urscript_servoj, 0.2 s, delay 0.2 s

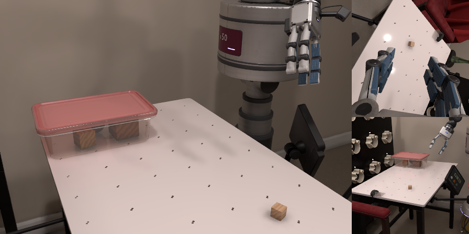R joints -67 43 119 28 -21 104, 288 495 1031, 39 48 -79, 80 25 54, 66. Torso joints 215. Camera 911 1078 1261, -41 -82 -40, -90 44 0
servoj([-1.1667, 0.7489, 2.0749, 0.4934, -0.3628, 1.8096])
rq_move(115)
set_torso([0.215])

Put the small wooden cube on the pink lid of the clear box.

servoj([-1.1962, 0.9136, 1.9262, 0.6660, -0.5144, 1.9799])
